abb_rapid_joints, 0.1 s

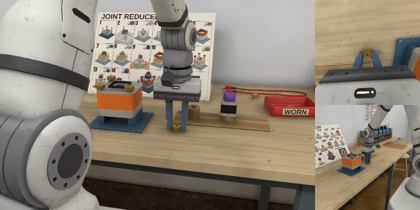R joints 15 21 123 0 36 -15, 470 -109 16, 0 0 -100, 0 100 0, 24. Torso joints 405. Base. Camera -222 -220 334, 91 21 -35, 22 -97 -1
MoveAbsJ [15.0,20.7,123.3,0.4,36.1,-15.4], vmax, fine, tool0;
g_MoveTo 23.7;
Set_torso [405.0];
Set_base [0.0,0.0,0.0];

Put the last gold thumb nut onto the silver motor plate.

MoveAbsJ [15.0,20.3,123.2,0.4,36.6,-15.6], vmax, fine, tool0;
g_MoveTo 19.3;
